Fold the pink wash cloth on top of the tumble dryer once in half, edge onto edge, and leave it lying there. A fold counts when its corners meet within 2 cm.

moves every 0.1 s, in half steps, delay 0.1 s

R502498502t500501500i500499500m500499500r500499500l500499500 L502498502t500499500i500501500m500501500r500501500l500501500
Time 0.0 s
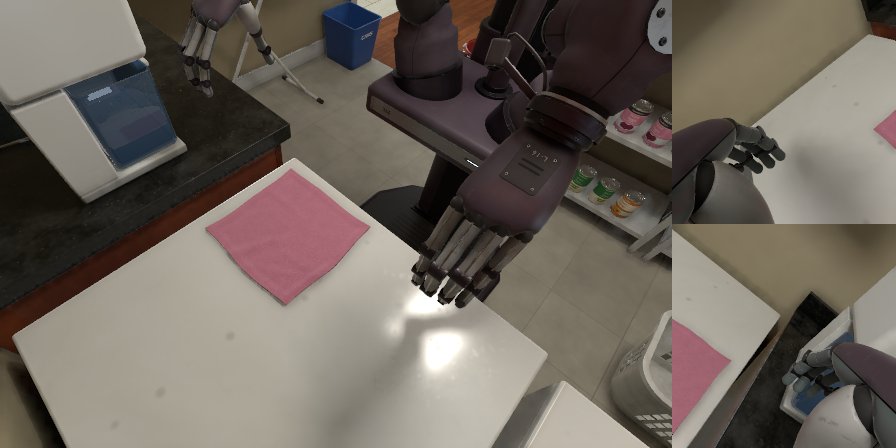C554 R458587393500600500429500429114t515476637i521609641m504609641r487610636l472611618e527497483 L536585306500600500570500571114t515524637i521391641m504391641r487390636l472389618e631497369

R509504495t500511502i500488500m500488500r500488500l501490503 L494502513t500489502i500512500m500512500r500512500l501510503
R521512485500498500500 L482510534500502500500
R535522473500494500500t500517502i500488500m500488500r500488500l500485501 L467520557t500483502i500512500m500512500r500512500l500515501
R546532463500492500500t500514500i500488500m500488500r500488500l500488500 L453528578500504500500t500486500i500512500m500512500r500512500l500512500
R553540458500492500500t500512500i500488500m500488500r500488500l500490499 L445534590500504500500t500488500i500512500m500512500r500512500l500510499
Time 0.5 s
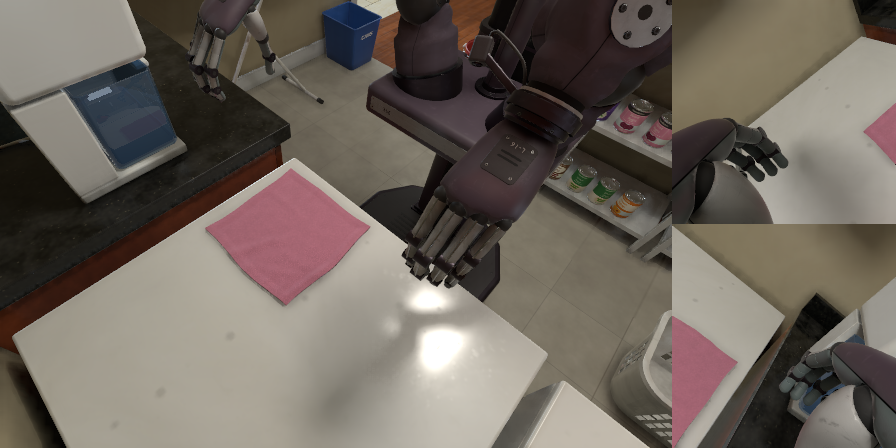C554 R463590390500600500431500427085t515494640i521594641m504594641r487595636l473593621e525497482 L531588314500600500571500570085t515506640i521406641m504406641r487405636l473407621e629497368

R554548456500492500500t500510500i500488500m500488500r500488500l500489500 L442540596t500490500i500512500m500512500r500512500l500511500
R551552460498492500500t500511500i500488500m500488500r500488500l500488500 L442546596500504502500t500489500i500512500m500512500r500512500l500512500
R549558461498490500500t500511500i500488500m500488500r500488500l500488500 L442550594500506502500t500489500i500512500m500512500r500512500l500512500
R544564467498490500500t500508500i500488500m500488500r500488500l500488500 L447558591t500492500i500512500m500512500r500512500l500512500
R539570470500490500500t500505500i500489500m500488500r500489500l500494500 L450568585500506500500t500495500i500511500m500512500r500511500l500506500
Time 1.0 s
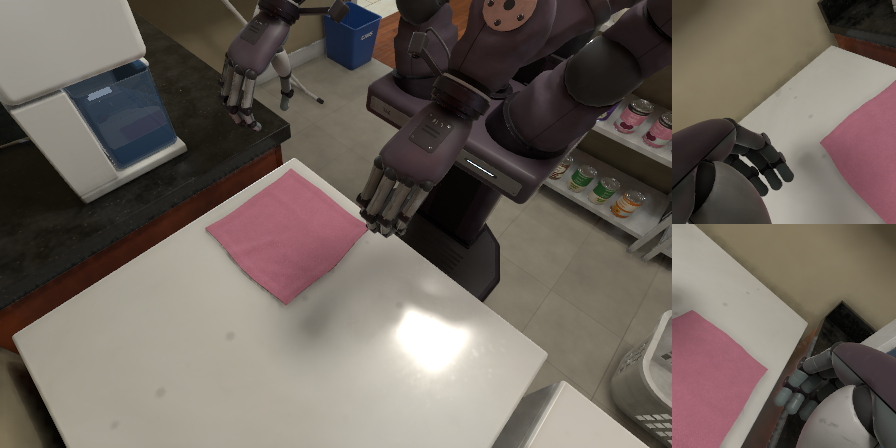C554 R473602381500600500436500423050t515510640i521574641m504574641r488575636l473576621e519498476 L518598334500600500574500568050t515490640i521426641m504426641r487425636l473424621e620498362

R530574476498492500500t500504500i500495500m500495500r500495500l500495500 L455580576t500496500i500505500m500505500r500505500l500505500
R525576482498492500500t500505500i500496500m500496500r500496500l500497500 L462592563500504500500t500495500i500504500m500504500r500504500l500503500
R518572489498492500500t500495500m500499500l500497500 L472590546502504502500t500505500i500501500m500501500l500503500
R513560494498492500500t500504499i500493498m500495499 L485578530502504502500t500496499i500507499m500504499
R507538497t500504500i500499500m500499500 L495554515t500496500i500501500m500501500
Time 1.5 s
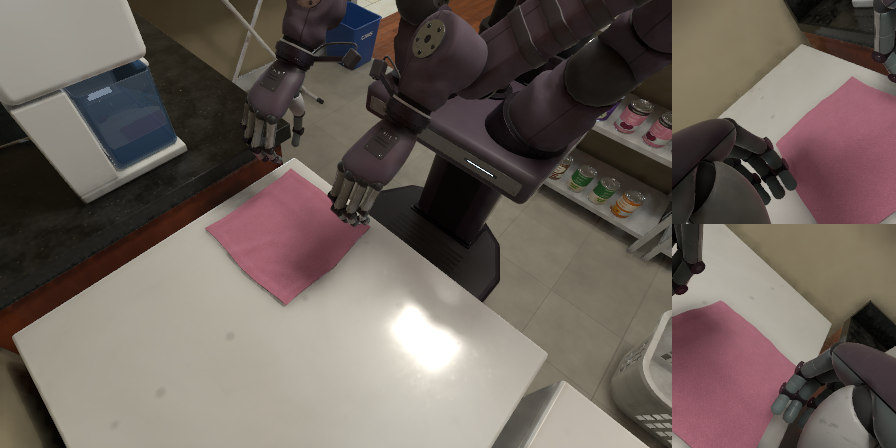C554 R478617377500600500441500420040t515512640i521565640m504566641r488567636l473570621e507502468 L510616346500600500576500565040t515489640i521434641m504433640r488433636l473430621e605503353

R504518501t500512499i500496499m500498499 L501528506t501488499i500505499m500502499
Rt500502500i500503501m500501500 Lt500498500i500497500m500499500
Rm500501500 Li500498500
hold
hold
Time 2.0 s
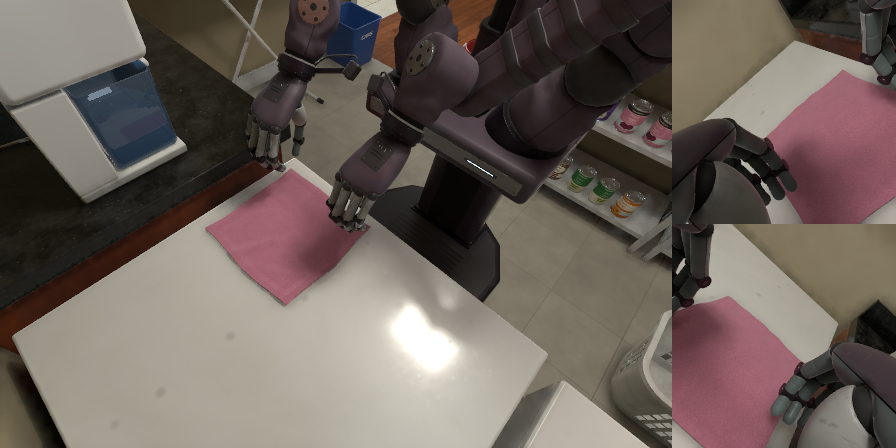C554 R478620377500600500441500419034t515518639i521566641m504566640r488567636l473570621e505503468 L510620347500600500576500565034t515482639i521434640m504434640r488433636l473430621e603505350

hold
hold
hold
L502496500
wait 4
R502512502 L502514500
R500536502 L500538502
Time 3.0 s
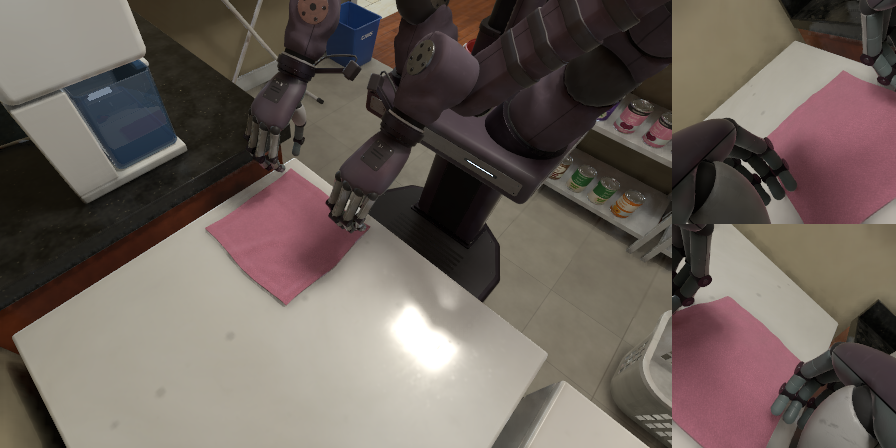C554 R478620377500600500442500419034t515518639i521566641m504566640r488567636l473570621e505503468 L510620347500600500576500565034t515482639i521434640m504434640r488433636l473430621e603505350

R498554502 L500556502
R496560501 L497562504
R498552502500498500500 L500554502
R502540502 L502542502
R502528500 L502530500
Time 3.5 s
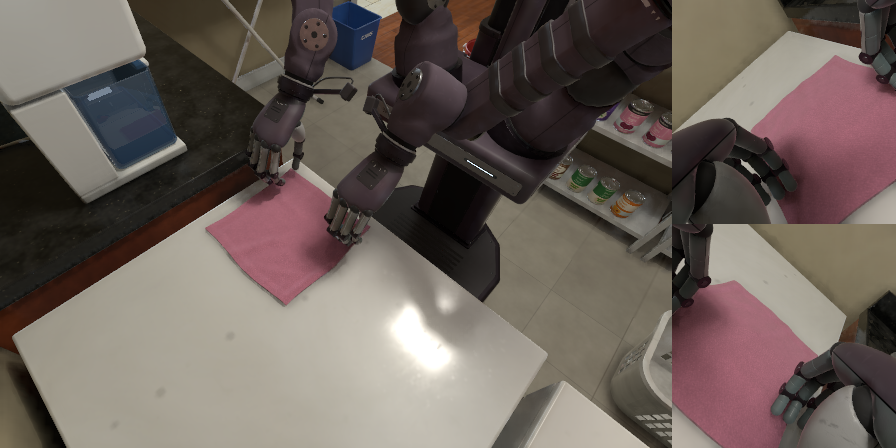C554 R477631377500600500442500419034t515518639i521566641m504566640r488567636l473570621e494509464 L510632347500600500576500565034t515482639i521434640m504434640r488433636l473430621e596511343

R504520501500500500500 L502522500
R502514500 L502516500
R502510500 L502510500
R502508502 L502510502
L502508500m500499501
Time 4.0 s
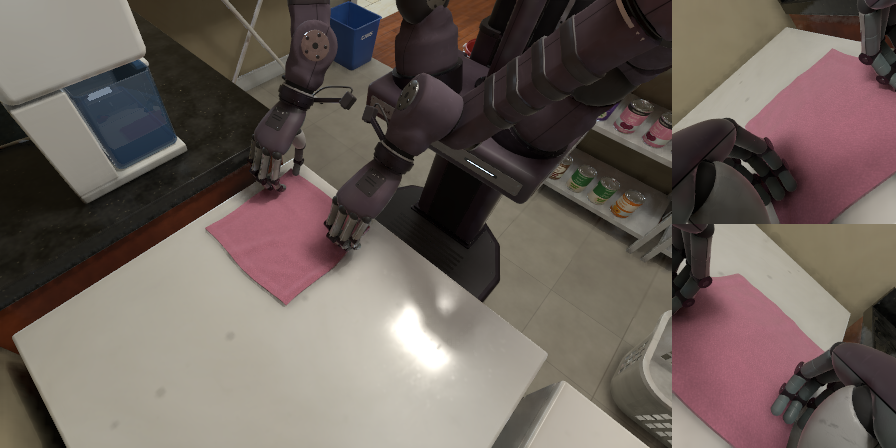C554 R477634377500600500442500419034t515517639i521566640m504566640r488567636l473570621e491512463 L510634347500600500576500565034t515483639i521434640m504434640r488433636l473430621e594513341

L504506503t500499501i500499501
Rt500500501m500501501 Lt500497500i500500501r500505500l500506500
L504506503t500492499i500502500m500501500r500506500
Li500503499
Lt500495500r500503500l500502500
Ri500501501m500501501 Lt500500501i500501500r500502500l500502500
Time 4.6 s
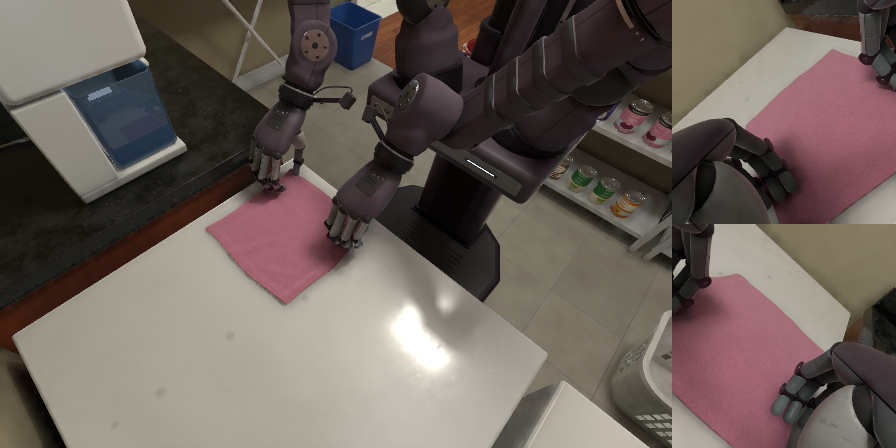C554 R477634377500600500442500419034t515517640i521566640m504566640r488567636l473570621e491512463 L510634347500600500576500565026t515477638i521436640m504435640r488438636l473436621e594513341

Lt500502501
Rt500505500i500496501m500496501r500495500l500495500 Lt500498500i500502500m500502500r500501500l500502500
R502506502i500495500m500495500 Lt501488497i500507498m500505499r500501500
R502504502i500494500m500495500r500495500l500495500 L504504501t502477493i499513496m500507498
R504504503t500505500i500494500m500495500r500495500l500495500 Lt503473492i499515496m500508498r500502500l500502500
Rt500505500i500495500m500495500r500495500l500495500 Li499512497m500507499r500503500l500503500
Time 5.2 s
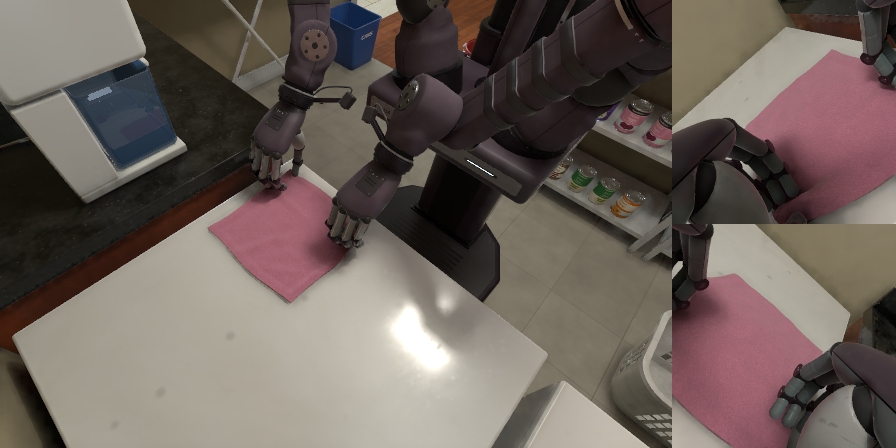C554 R477634377500600500442500419024t515521640i521560641m504560640r488561636l473564621e492511463 L510635347500600500576500565003t516462635i520445638m504442638r488441636l473439621e594514341

R504502503t500505500i500494500m500495500r500495500l500495500 L504502503t502484495i499512497m500506500r500505500l500504500
Rt500505500i500494500m500495500r500495500l500495500 Lt502483494i499513496m500507499r500505500l500505500
Rt500505500i500495500m500495500r500495500l500495500 Lt502482493i499514495r500504500l500504500
R502504502t500505500i500494500m500495501r500495500l500495500 L504504503t502481492i499515495m500507498r500504500l500504500
Rt500506500i500494500m500495501r500495500l500495500 Lm500507498
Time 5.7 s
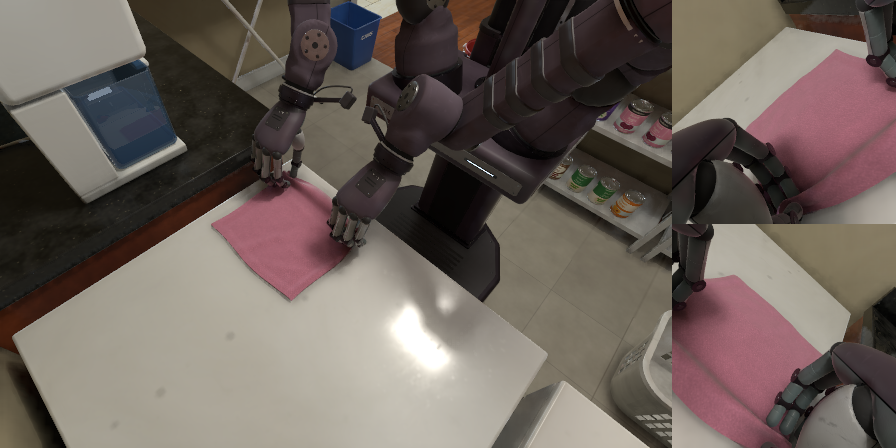C554 R477634377500600500442500419009t515528640i521551641m504552640r487553636l473556621e492511463 L510635347499600500576501565001t516462637i520446639m504446639r488448636l473445621e594513341

Rt500506500i500494500m500495500r500495500l500495500 Lt502480492l500502500
Rt500506500i500494500m500494500r500495500l500495500 L504506501i499515494m501507498r500502500l500502500
Rt500504499i500493499m500494499r500495500l500495500 Lt502479491i499516494
Rt500502499i500498499m500494500r500495500l500495500 Lt502478491m501508497
R502504502t501512497i499494497m500497498r500495500l500495500 L504504503500500498500r500501500l500501500
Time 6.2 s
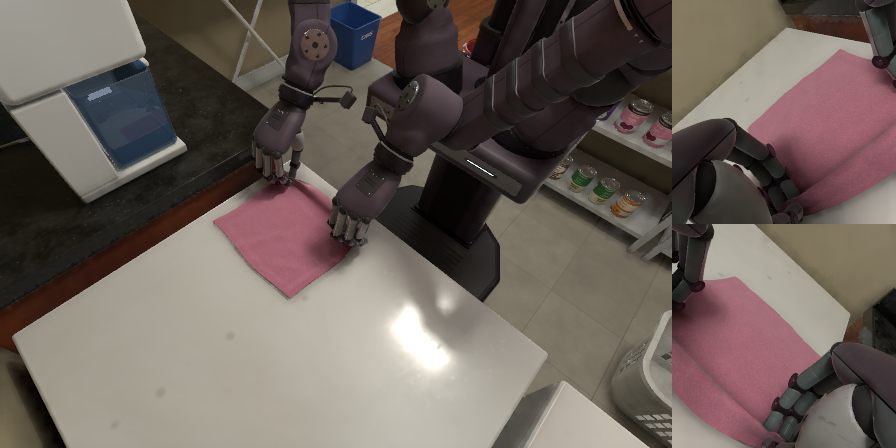C554 R477634377500600500442500419002t515529641i522546642m504545641r487545636l473548621e492511463 L510634347499600500576501565000t516462637i520447640m504447639r488451636l473448621e594514341

Rt502524493i498489495m500495497 Li499516494m500508497r500501500
Rt503534487i497483491m500493495 Ll500501500
Rt504535486i497482491m501492495 Li499517493r500501500
R502504502i496482490 Lt502477490m500508497l500501500
Rm501492495 Lt502476490r500501500
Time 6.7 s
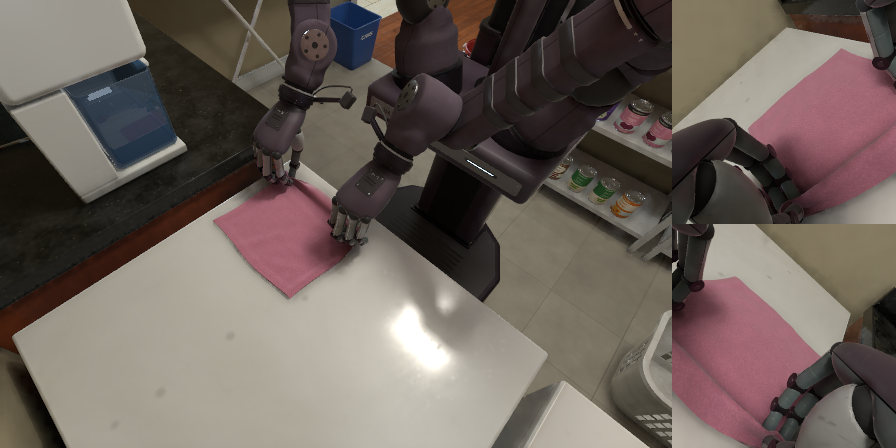C554 R477634377500600500442500419000t514532640i519546641m504545640r487542636l473544621e492511463 L510634347500600499576501565000t516462637i521447640m504448640r488452636l473449621e594513341

Rt505533486i499481490
Ri495482491 Ll500501500
Rt502534486 Li499517493m501508497
Rm501492496
Ri499480490
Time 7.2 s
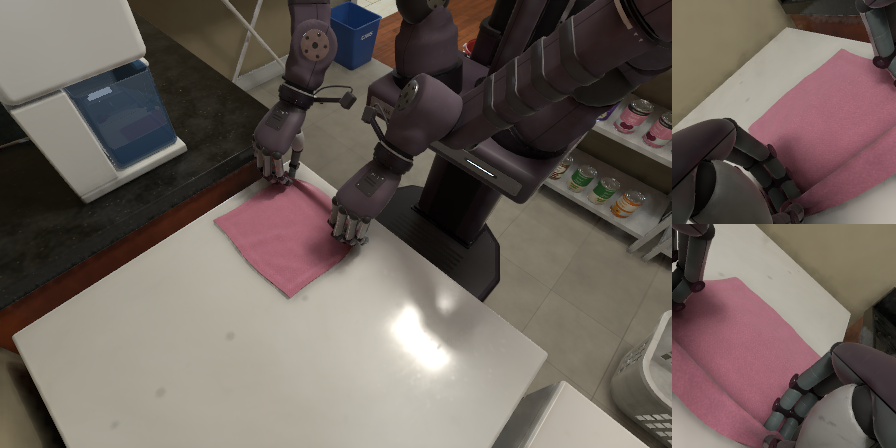C554 R478634377500600500442500418000t514533640i519547641m504545640r487542636l473544621e492511463 L510634347500600499576501565000t517463638i522447640m505448640r488453636l473451621e594513341

L504506503m500508496r500501500
Lt501475490
L504504503
R500490502 L502492502
R498474500 L500476500i497517493m500508497l500501500
R491456494 L495456493t501475489
R486442486 L486442484i498518492m500509496r500501500
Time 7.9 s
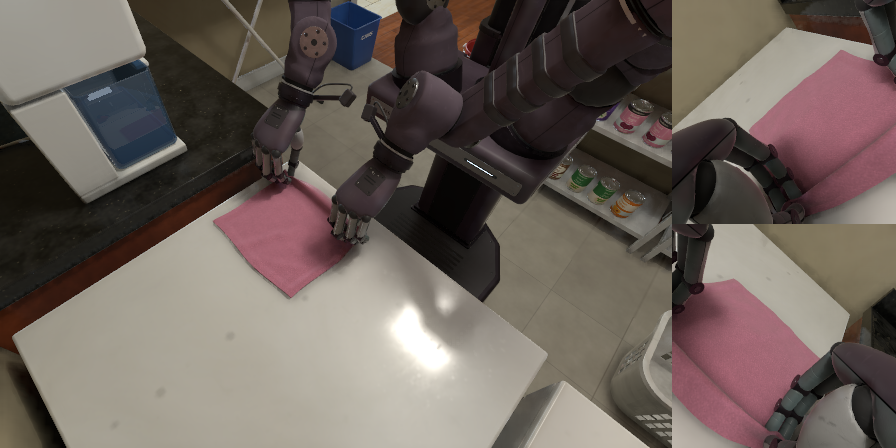C554 R477631376500600500442500419000t514533640i519547642m504545640r487542636l473544621e495509464 L509631346500600500576500565000t516462638i520447641m504449640r488454636l473451621e595511343

R476438474 L476440472i499519492
R466444462 L466444462t502474489
R459456455 L459454455l500501500
R457468453 L457468453r500501500
R467480464 L467480464m501509496
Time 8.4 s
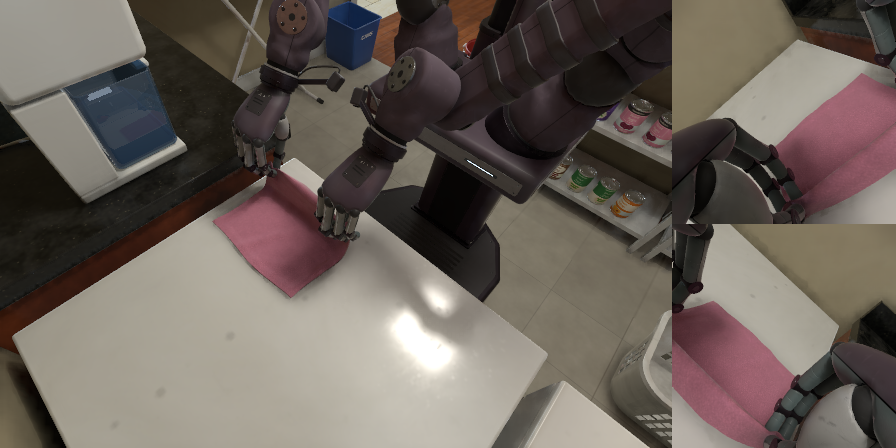C554 R470620369500600500442500419000t514533640i519547642m504545640r487542636l473544621e500506461 L502621338500600500576500565000t517463638i522447641m503450640r488455636l473452621e597508347

R483490479 L483490479t501473488
Ll500501500
Li497519492
hold
hold
hold
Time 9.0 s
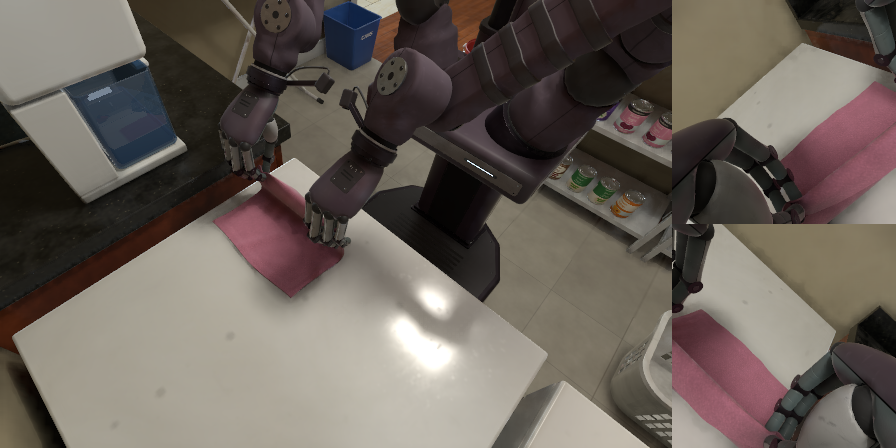C554 R467619366500600500442500419000t514533640i519547642m504545640r487542636l473544621e500506459 L500620336500600500576500565000t516463639i521448641m503451640r488456636l473453621e596509346

Lr500501500
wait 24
R484504485 L484504483
R469512469 L467512466
R456526457 L455524454
R457538455 L455536454
R463544464 L462540461
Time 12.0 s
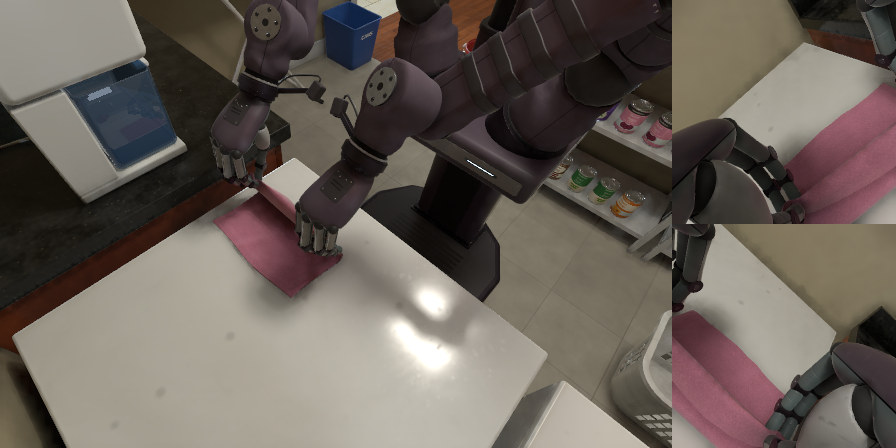C554 R461623360500600500442500419000t514533640i519547642m504545640r487542636l473544621e494510453 L493623329501600500576500565000t516463639i521448641m503451640r488456636l473453621e591513343

R474544472 L473542469
R484532483 L483530481i498519491
hold
hold
hold
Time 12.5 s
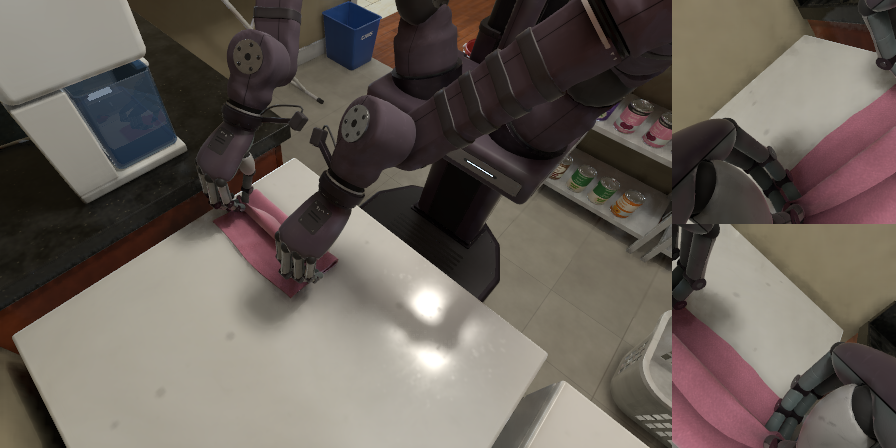C554 R457629356500600500442500419000t514533640i519547642m504545640r487542636l473544621e488516449 L489629325500600500576500565000t516463639i520448641m503451640r488456636l473453621e586518339

hold
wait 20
Rt504529489i500484492m500495497r500503500l499503500 Lt502477490i500516493m501505497r500497500l499497500
Rt502509496i502501497m500509500r499513501l499514501 Lt500497498i501501498m501493500r500490500l499489501
Rt501485500i501518500m500520501r499527502l499525501 Lt499520501i501484499m501479500r499478501l500476501
Rt500476500i499524500m500525501r500526501l499527500 Lt498528501i500479499m500481500r500475501l500474500
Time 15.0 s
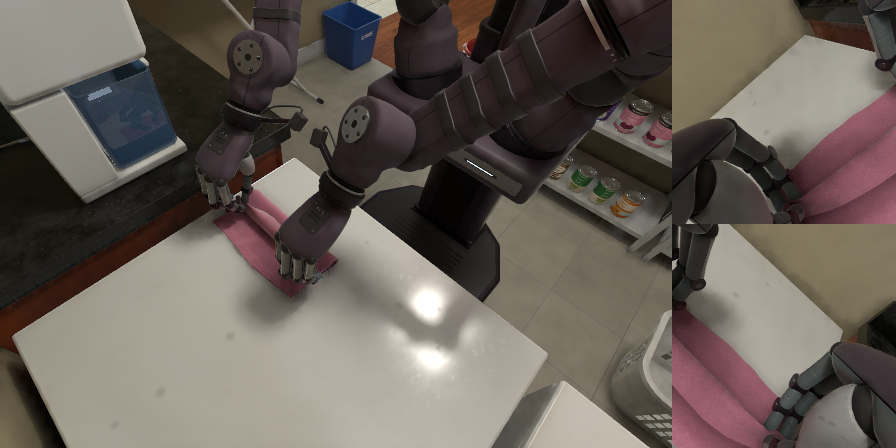C554 R457629356500600500442500419001t515534639i522550641m504550640r487550637l472553622e488516449 L489629325500600500576500565001t517463638i521446641m504447640r487450636l472447621e586518339

Rt500472500i499522499m500520500r501516499l501517499 Lt499530501i500478500m500484500r501483500l501482499
Rt500486499i500514499m500512499r501509498l501509499 Lt500514500i500490500m500491500r501489499l500491499
Rt500497500i500506500m500504500r500505499l501505499 Lt500503500r500494499
Ll500498500
hold
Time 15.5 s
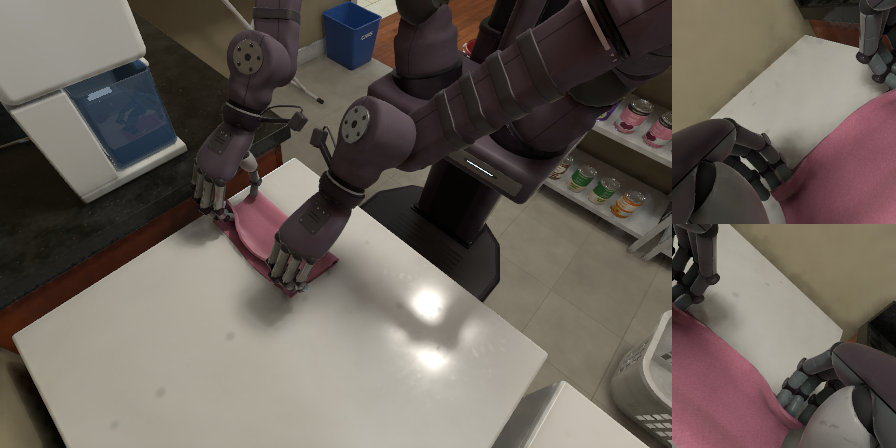C554 R457629356500600500442500419052t515508640i521575641m504575640r487574636l472577621e488516449 L489629325500600500576500565051t515491640i521425640m504425640r488425636l472423621e586518339

Ri500499500
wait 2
R502496502 L502496500
R502494500 L502494500
R502486500 L502486500
R502476500e524482492 L502476502
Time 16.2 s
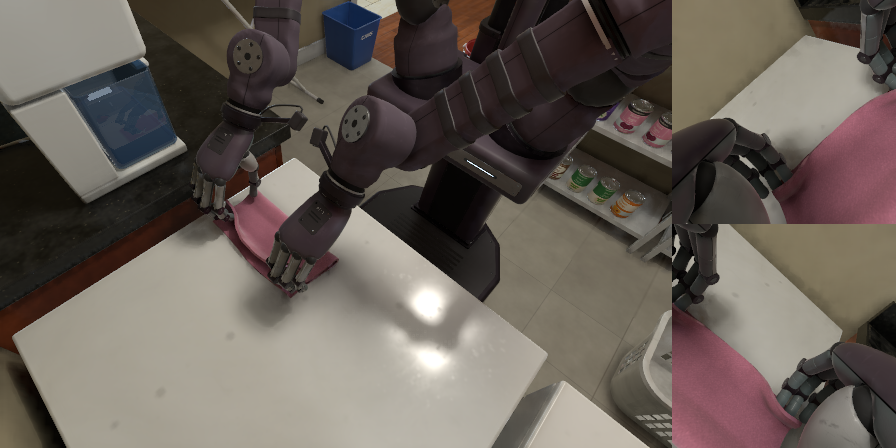C554 R457628356500600500442500419051t515509640i521575641m504575641r487575636l472578620e489515449 L489628325500600500576500565051t515491640i521425640m504425640r488424636l473422621e586518339

R502462502e535472494 L502462502
R502444502e547462495 L502446502
R505428507e558456505 L507428505
R510412516e568450517 L516412513
R523404532502500500500e571450538 L533404523
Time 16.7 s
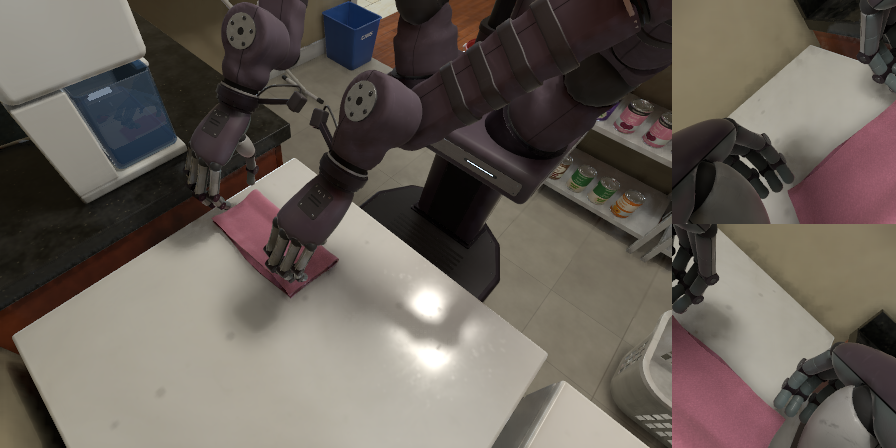C554 R458617357500600500442500419051t515509640i521575641m504575641r487575636l472578620e499507450 L490617326500600500576500565051t515491640i521425640m504425640r488424636l473422621e591512344

R537404548 L547404538
R548414564 L561412550
R557426576 L571424560
R557442576 L571440560
R552458567 L562458555
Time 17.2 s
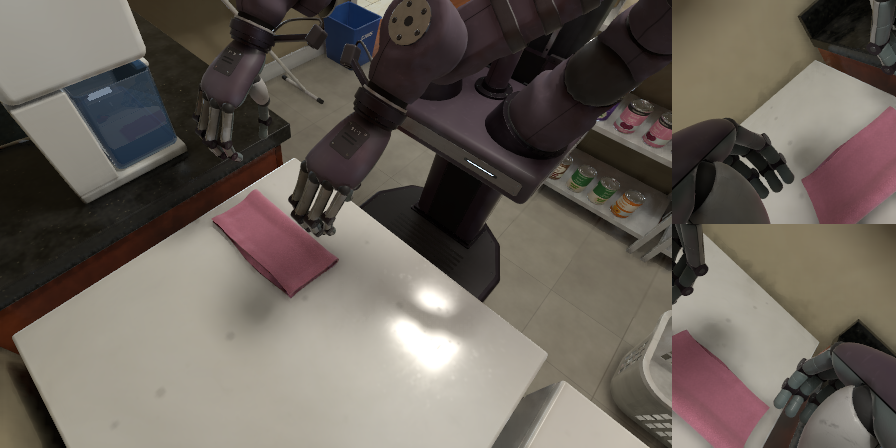C554 R467599369500600500442500419051t515509640i521575641m504575641r487575636l472578620e514498467 L502599336500600500576501565051t515491640i521425640m504425640r488424636l473422621e607501356

R537476548 L544474539
R520488526 L525488520
L511494508
hold
hold
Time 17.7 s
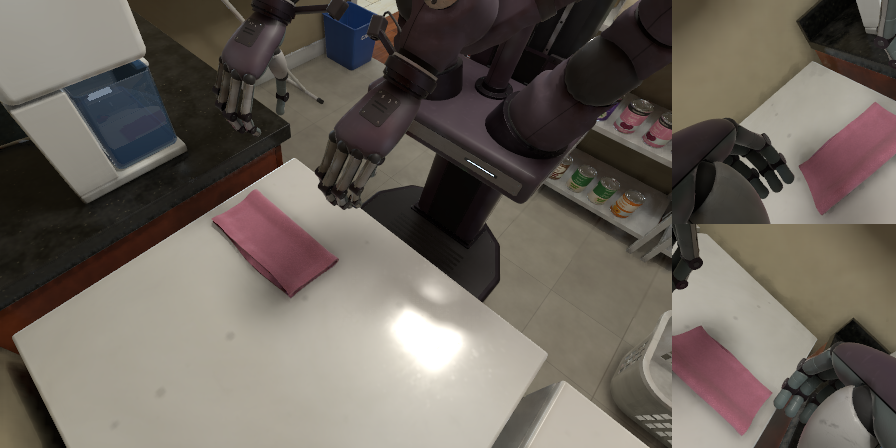C554 R471596375500600500442500419051t515509640i521575641m504575641r487575636l472578620e518497473 L508596341500600500576500565051t515491640i521425640m504425640r488424636l473422621e613499360

hold
hold
hold
L502498502
hold
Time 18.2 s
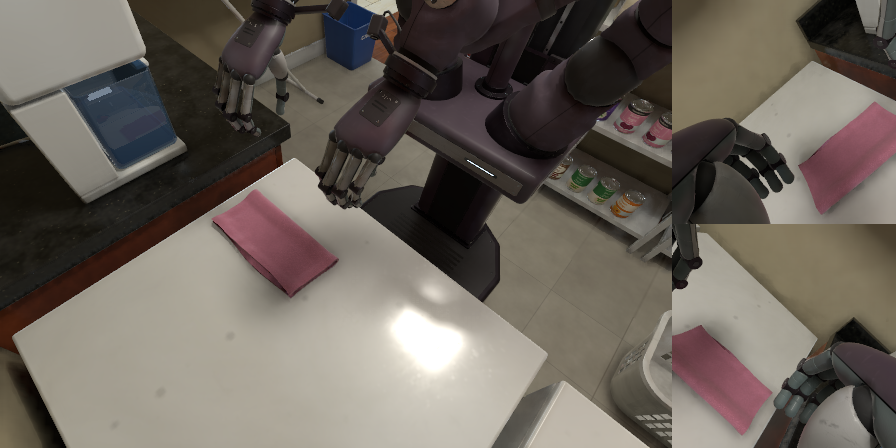C554 R471596375500600501442500419051t515509640i521575641m504575641r487575636l472578620e518497473 L508596341500600500576500565051t515491640i521425640m504425640r488424636l473422621e613499360

hold
hold
hold
hold
hold
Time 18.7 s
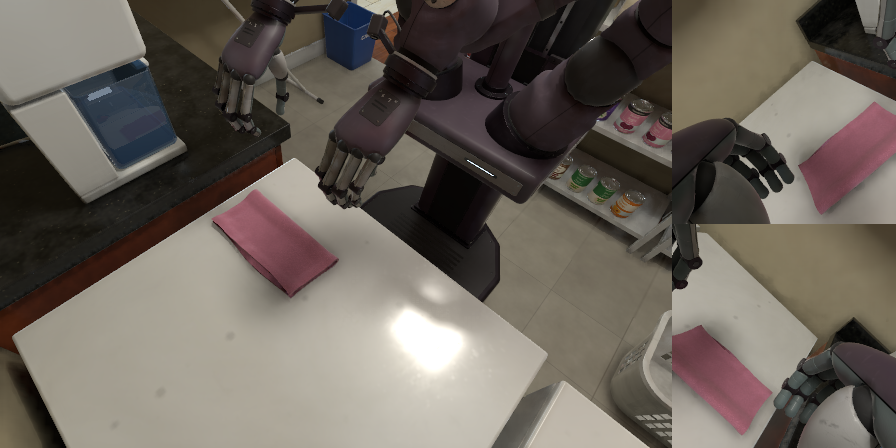C554 R471596375500600501442500419051t515509640i521575641m504575641r487575636l472578620e518497473 L508596341500600500576500565051t515491640i521425640m504425640r488424636l473422621e613499360

done
